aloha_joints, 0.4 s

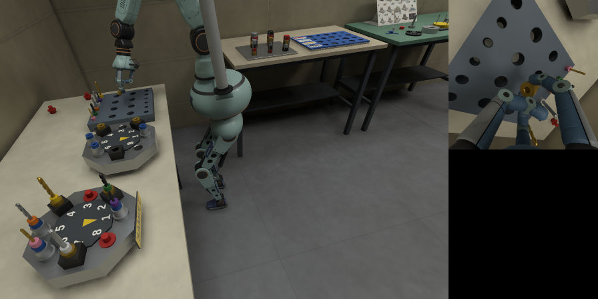R joints -6 9 134 46 24 -56, 365 119 971, 17 33 -93, 91 32 28, 31, tips 0 29 103, 18 9 147, -19 10 146. Torso joints 288. Base. Camera -39 1194 1437, -3 -77 -63, -100 8 -5
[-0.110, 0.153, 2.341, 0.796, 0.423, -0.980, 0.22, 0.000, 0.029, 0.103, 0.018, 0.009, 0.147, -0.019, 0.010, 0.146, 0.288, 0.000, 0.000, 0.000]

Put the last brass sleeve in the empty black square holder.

[-0.353, 0.230, 2.145, 0.477, 0.627, -0.219, 0.11, 0.000, 0.028, 0.102, 0.007, 0.008, 0.142, -0.008, 0.008, 0.143, 0.288, 0.000, 0.000, 0.000]
